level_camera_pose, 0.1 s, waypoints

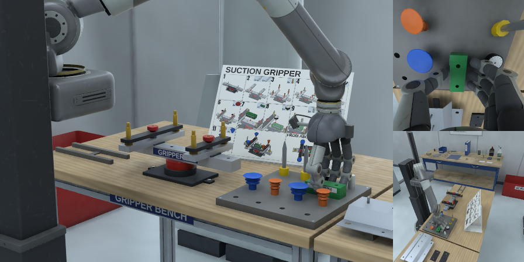R 316 504 1545, 0 100 0, 62 0 78, 46, tips 0 -36 176, 30 34 178, 0 33 178, -30 33 178. Base. Camera 555, 0 24 97, 100 1 0
R579626636500600500562500578046t500500500i500500500m500500500r500500500 B500500500

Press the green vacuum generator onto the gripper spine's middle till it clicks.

R579626636500600500562500579038t500505500i500495500m500496500r500496500
